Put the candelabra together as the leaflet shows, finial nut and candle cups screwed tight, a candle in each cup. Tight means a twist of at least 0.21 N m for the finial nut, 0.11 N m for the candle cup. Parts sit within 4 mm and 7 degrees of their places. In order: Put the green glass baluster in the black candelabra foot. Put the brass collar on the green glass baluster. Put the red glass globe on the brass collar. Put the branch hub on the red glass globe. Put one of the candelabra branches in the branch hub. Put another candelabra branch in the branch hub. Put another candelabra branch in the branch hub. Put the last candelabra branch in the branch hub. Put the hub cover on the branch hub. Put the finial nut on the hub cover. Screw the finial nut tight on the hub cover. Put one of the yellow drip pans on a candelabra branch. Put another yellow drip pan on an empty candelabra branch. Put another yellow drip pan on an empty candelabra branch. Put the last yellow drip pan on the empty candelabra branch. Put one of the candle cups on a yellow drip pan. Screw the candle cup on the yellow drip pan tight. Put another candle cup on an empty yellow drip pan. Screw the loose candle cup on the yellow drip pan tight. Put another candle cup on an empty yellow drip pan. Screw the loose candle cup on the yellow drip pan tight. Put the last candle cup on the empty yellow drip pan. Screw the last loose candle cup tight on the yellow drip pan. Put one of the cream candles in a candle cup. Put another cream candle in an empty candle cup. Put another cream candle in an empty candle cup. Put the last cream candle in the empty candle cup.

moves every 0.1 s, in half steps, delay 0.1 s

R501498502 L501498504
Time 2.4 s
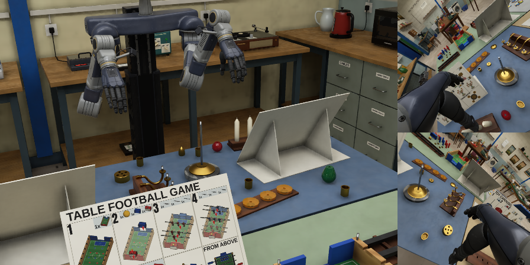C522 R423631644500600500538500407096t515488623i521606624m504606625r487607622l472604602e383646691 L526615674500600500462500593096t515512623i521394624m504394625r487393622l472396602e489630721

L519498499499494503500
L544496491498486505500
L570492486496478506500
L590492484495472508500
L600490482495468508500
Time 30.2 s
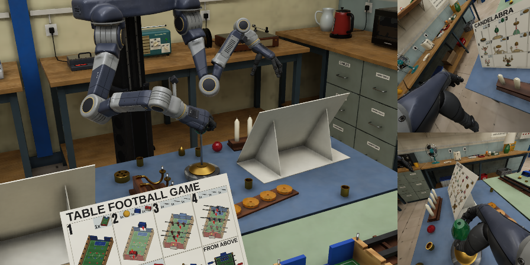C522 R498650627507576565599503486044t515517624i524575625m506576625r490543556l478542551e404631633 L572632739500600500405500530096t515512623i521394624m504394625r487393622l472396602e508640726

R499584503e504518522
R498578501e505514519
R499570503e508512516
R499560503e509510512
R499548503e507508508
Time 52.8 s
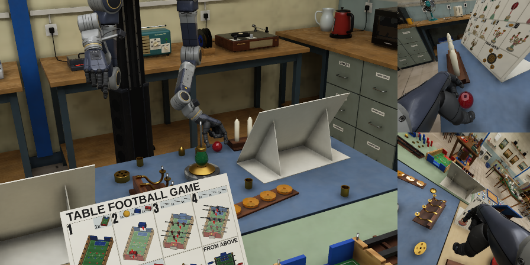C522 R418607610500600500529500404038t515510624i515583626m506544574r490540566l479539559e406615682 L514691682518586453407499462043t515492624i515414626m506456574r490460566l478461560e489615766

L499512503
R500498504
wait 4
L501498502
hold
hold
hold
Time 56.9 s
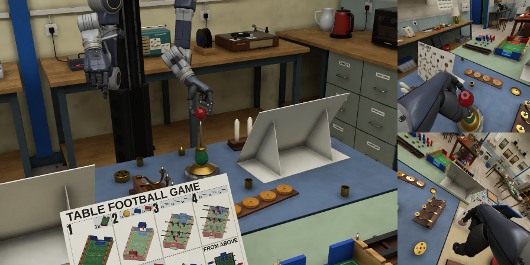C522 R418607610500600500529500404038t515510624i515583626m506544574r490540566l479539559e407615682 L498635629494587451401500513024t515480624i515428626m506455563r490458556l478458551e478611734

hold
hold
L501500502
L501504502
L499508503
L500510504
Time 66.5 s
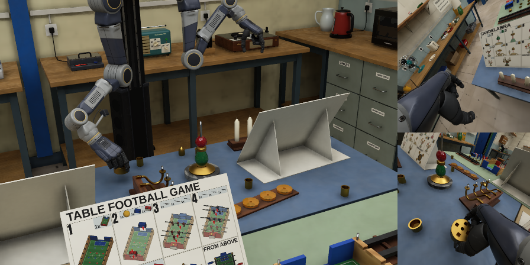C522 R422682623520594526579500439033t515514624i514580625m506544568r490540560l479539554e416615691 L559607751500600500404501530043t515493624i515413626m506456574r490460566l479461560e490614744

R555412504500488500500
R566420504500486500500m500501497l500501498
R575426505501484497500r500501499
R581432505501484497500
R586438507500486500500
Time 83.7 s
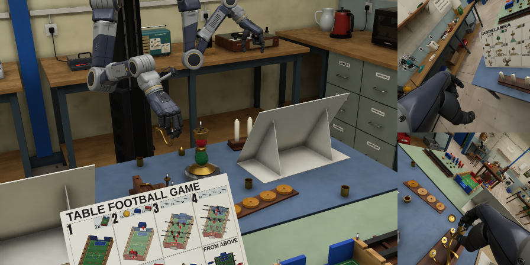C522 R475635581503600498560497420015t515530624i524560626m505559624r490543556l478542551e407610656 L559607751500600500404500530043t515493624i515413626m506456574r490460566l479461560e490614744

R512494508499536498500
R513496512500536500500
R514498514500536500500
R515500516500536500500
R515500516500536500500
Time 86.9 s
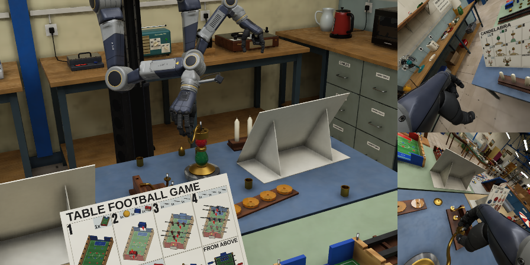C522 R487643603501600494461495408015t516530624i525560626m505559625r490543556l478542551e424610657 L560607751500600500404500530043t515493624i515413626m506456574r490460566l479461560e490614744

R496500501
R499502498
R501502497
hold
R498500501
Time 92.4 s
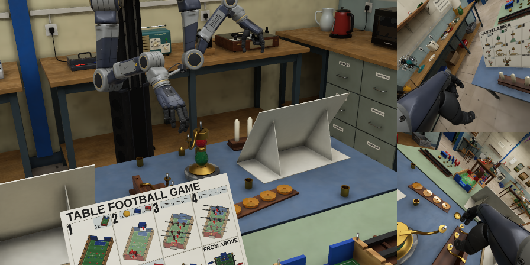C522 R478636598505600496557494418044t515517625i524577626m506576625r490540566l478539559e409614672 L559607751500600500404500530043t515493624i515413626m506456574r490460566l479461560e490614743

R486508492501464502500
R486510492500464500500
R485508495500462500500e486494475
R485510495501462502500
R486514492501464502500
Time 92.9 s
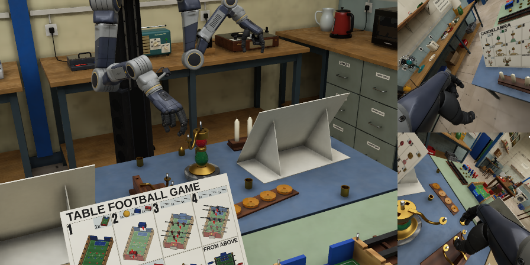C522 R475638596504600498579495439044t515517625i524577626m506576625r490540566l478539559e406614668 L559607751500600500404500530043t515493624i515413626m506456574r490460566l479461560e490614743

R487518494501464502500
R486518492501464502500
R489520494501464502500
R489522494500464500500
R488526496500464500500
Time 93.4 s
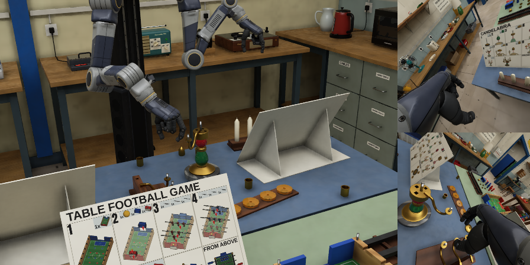C522 R472643593503600500596498474044t515517625i524577626m506576625r490540566l478539559e404611659 L559607751500600500404500530043t515493624i515413626m506456574r490460566l479461560e490614743

R487530494499464503500
R490534495499464503500
R490536495500464500500
R490540495500466500500
R490544497499470503500
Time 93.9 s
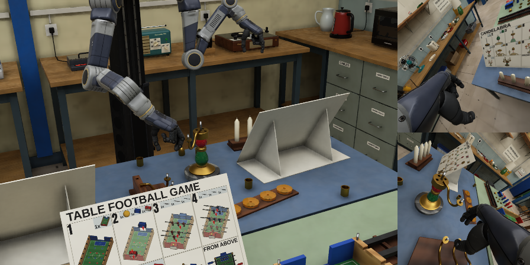C522 R469652592501600501600498508044t515517625i524577626m506576625r490540566l478539559e403607651 L559607751500600500404500530043t515493624i515413626m506456574r490460566l479461560e490614743

R493546498499474503500
R494544500498476501500
R496540500498482501500
R496534501500488500500
R498518501500494500500
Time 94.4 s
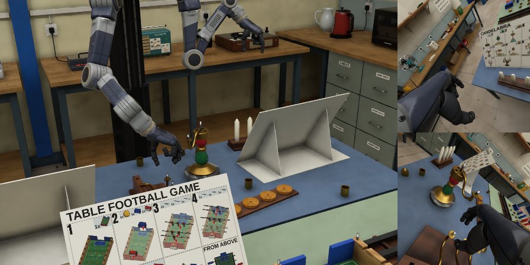C522 R467664591500600500595500531044t515517625i524577626m506576625r490540566l478539559e405604644 L559607751500600500404500530043t515493624i515413626m506456574r490460566l479461560e490614743

hold
hold
hold
hold
R498518501501500497500
R500538500500500496500
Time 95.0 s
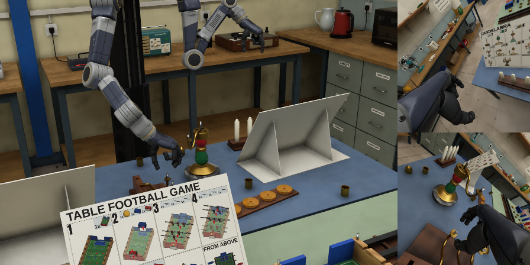C522 R467667590500600500594500535044t515517625i524577626m506576625r490540566l478539559e406603643 L559607751500600500404500530043t515493624i515413626m506456574r490460566l479461560e490614743

R500544500500500496500
R500540500500498496500
R501532502
R500522504501500497500
R499510503
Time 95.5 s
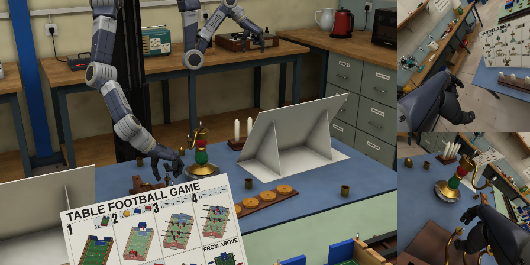C522 R468678590503600501593497535044t515517625i524577626m506576625r490540566l478539559e410602640 L559607751500600500404500530043t515493624i515413626m506456574r490460566l479461560e490614743

hold
hold
R499498503
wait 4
Rt500506500i500494500m500495500
hold
Rt500506500i500493500m500495500
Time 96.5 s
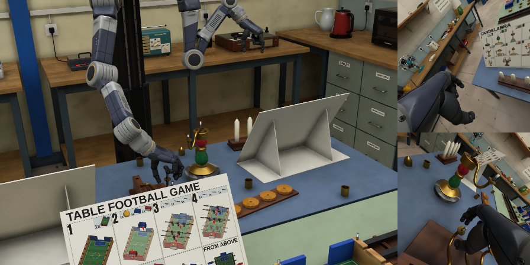C522 R468680590504600502594496535042t515518625i524575626m506575625r490540566l478539559e410602640 L559607751500600500404500530043t515493624i515413626m506456574r490460566l479461560e490614743

Rt500506500i500493500m500495500
Rt500505500i500493500m500495500
Rt500506500i500493500m500495500
Rt500506499i500493499m500495500
Rt500506499i500493499m500495500
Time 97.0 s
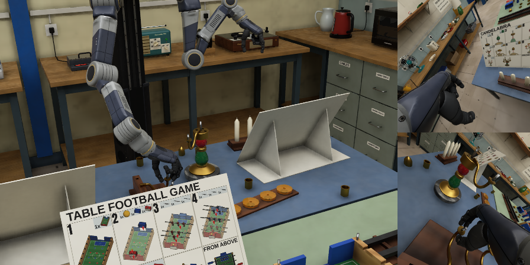C522 R468680590504600502594496535024t515527625i524565626m506567625r490540566l478539559e410602640 L559607751500600500404500530043t515493624i515413626m506456574r490460566l479461560e490614743

Rt500500499i500498499m500495500
Rt500502499i499498499m500499499
Rt501512497i498494498m500496498r500500499l501500499
Rt502522493i498489497m500492496r500500497l501500497
Rt502520494
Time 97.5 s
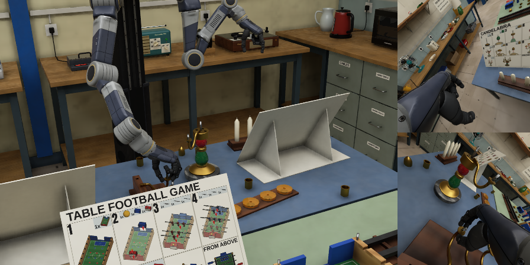C522 R468680590504600502594496535018t515529624i524562625m506563625r490540566l478539559e411602640 L559607751500600500404500530043t515493624i515413626m506456574r490460566l479461560e490614743

Rr500500497l501500497
Rr500500497l501501498
Ri498489496l501501498
Rt501519493r500500497l500500498
Rt501520493m499491496l500500498
Rr500501497l500500498
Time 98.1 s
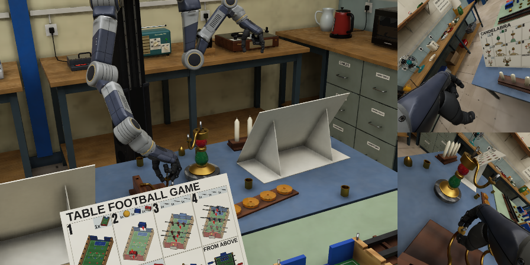C522 R467680590504600502594496535016t515531624i524561626m506562625r490540560l479540554e410602640 L559607751500600500404500530043t515493624i515413626m506456574r490460566l479461560e490614743

Rt502521493i498489496l500501498
Rr500501498
R501498502498500501500t502522492i498488496r500501499l500501499
R501494504498500505500m500490496r500501499l500501499
R501492504498500505500t502523492
R500488504t503526490i497487495m500489495r499501499
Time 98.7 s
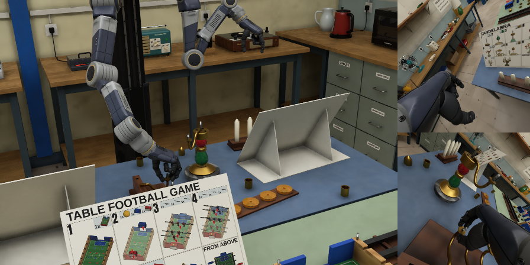C522 R468679590502600501594497535015t515531624i524560625m505562625r490541557l478541551e410602640 L559607751500600500404500530043t515493624i515413626m506456574r490460566l479461560e490614743

R500484504r499501499e489498500
R499478503r500502499
R501474502i498488496m500490496
R501472502
R501474502
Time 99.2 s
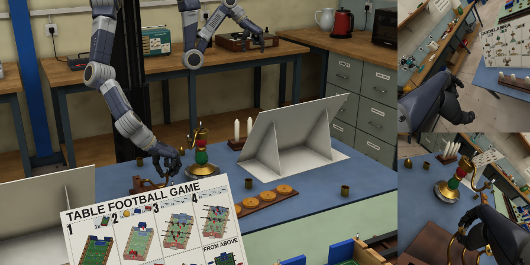C522 R468675590502600500594498535015t515531624i524560625m505562624r490543556l478542551e408602641 L559607751500600500404500530043t515493624i515413626m506456574r490460566l479461560e490614744

hold
R499496503
hold
hold
R497472503
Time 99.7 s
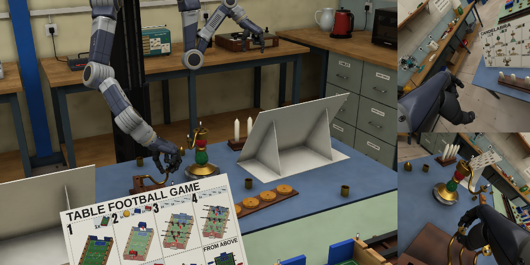C522 R468672590502600500594498535015t515531624i524560625m505562625r490543556l478542551e407602642 L559607751500600500404500530043t515493624i515413626m506456574r490460566l479461560e490614744

R495446508498498501500
R479432528500494500500
R466428550502490499500
R465426565500486500500
R474426577502482499500
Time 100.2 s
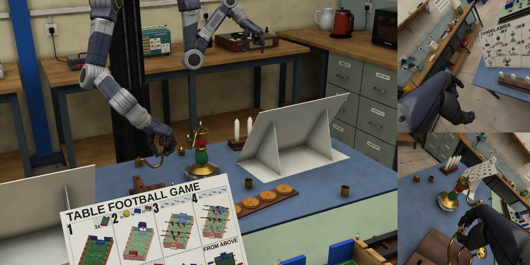C522 R464658596502600500592498539015t515531624i524560625m505562625r490543556l478542551e402606648 L559607751500600500404500530043t515493624i515413626m506456574r490460566l479461560e490614744

R490432585504480499500
R503440591503476501500e496512534
R518450596503474501500e500510528
R528456599504472499500
R538464597506470498500
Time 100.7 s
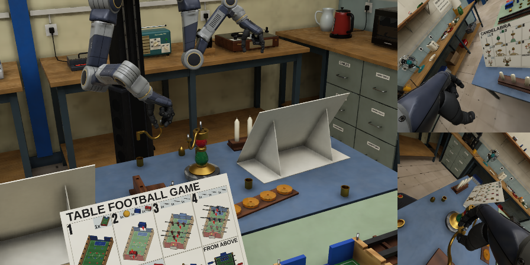C522 R463640621503600501581497558015t515531624i524560625m505562625r490543556l478542551e399610660 L559607751500600500404500530043t515493624i515413626m506456574r490460566l479461560e490614744

R547472593504470499500
R558480589504470499500
R567486583504470499500
R577494575504470499500
R585502564504472499500
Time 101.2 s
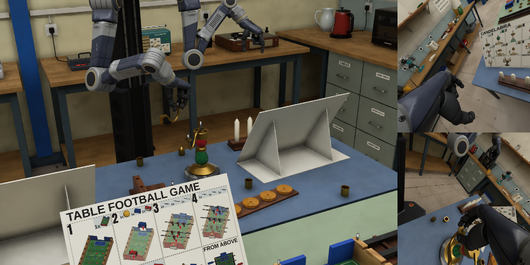C522 R479634646503600505561494579015t515531624i524560625m505562625r490543556l478542551e404611660 L559607751500600500404500530043t515493624i515413626m506456574r490460566l479461560e490614744

R589508547503474497500
R587512530503478497500t503525491i497487495
R578514513503484497500
R564514499501488497500
R548512492501490497500
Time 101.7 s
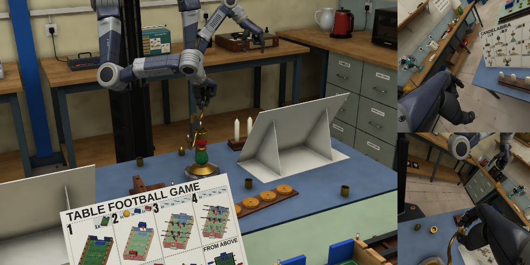C522 R502637655502600509543492590015t515531624i524560625m505562625r490543556l478542551e419604645 L560607751500600500404500530043t515493624i515413626m506456574r490460566l479461560e490614744

R534510489
R516504492499498498500e516486485
hold
R497498499
hold
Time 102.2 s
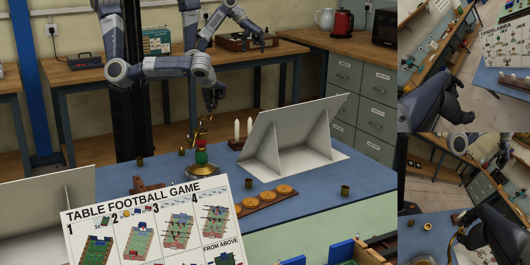C522 R508639653502600509539491592015t515531624i524560625m505562625r490543556l478542551e427600640 L560607751500600500404500530043t515493624i515413626m506456574r490460566l479461560e490614744

hold
hold
R498500501
R497500499
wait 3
R498502501
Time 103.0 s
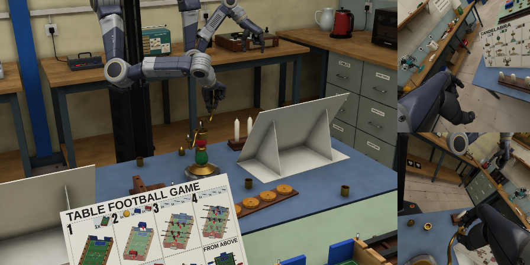C522 R508639653502600509539491591015t515531624i524560625m505562625r490543556l478542551e427600640 L560607751500600500404500530043t515493624i515413626m506456574r490460566l479461560e490614744

R498504501
R497506503
R497508503
R496508501
R496504501
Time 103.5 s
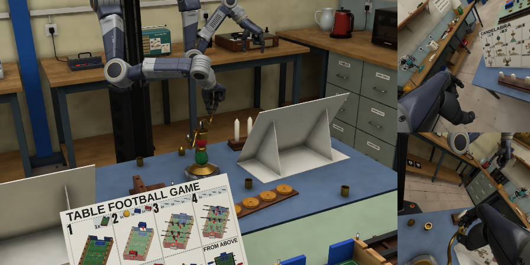C522 R508641653502600509539491591015t515531624i524560625m505562625r490543556l478542551e426600641 L560607751500600500404500530043t515493624i515413626m506456574r490460566l479461560e490614744

R496502501
hold
R499500498
R504500499
R502500499
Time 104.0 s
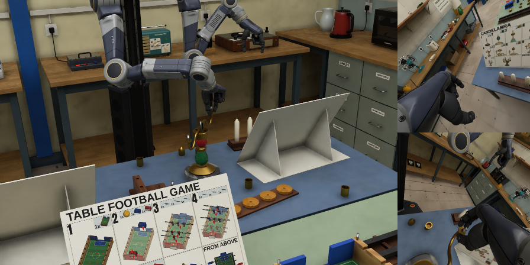C522 R508642653502600509539491591015t515531624i524560625m505562625r490543556l478542551e426600641 L560607751500600500404500530043t515493624i515413626m506456574r490460566l479461560e490614744

R498500501
R495500504
R495502504
R497502503
hold
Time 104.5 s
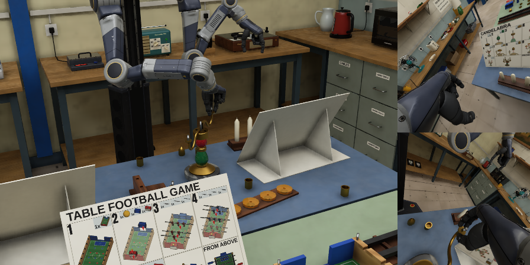C522 R508643653502600509539491591015t515531624i524560625m505562625r490543556l478542551e426601641 L560607751500600500404500530043t515493624i515413626m506456574r490460566l479461560e490614744

R499500503
hold
Rt502525490
hold
hold
hold
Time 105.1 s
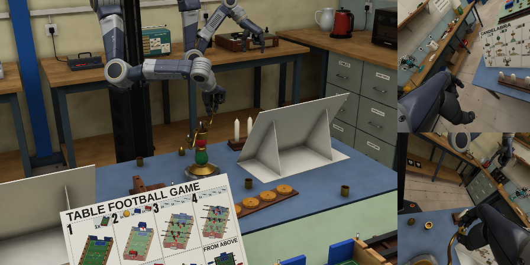C522 R508643653502600509539491591015t515531624i524560625m505562625r490543556l478542551e426601641 L560607751500600500404500530043t515493624i515413626m506456574r490460566l479461560e490614744

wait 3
R497506503
R498516505
R500522504499500498500
R499520503
R499512503
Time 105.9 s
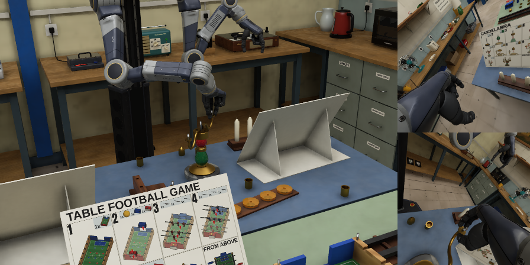C522 R508647653503600508539491591015t515532624i524560625m505562625r490543556l478542551e426601642 L559607751500600500404500530043t515493624i515413626m506456574r490460566l479461560e490614744

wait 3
Rt501513497i498493498m500494498
Rt500501500i500499500m500499500
Rt500499500i500501500m500501500
Rt500498500i500503500m500503500
R496500501t500497499i500504499m500504499
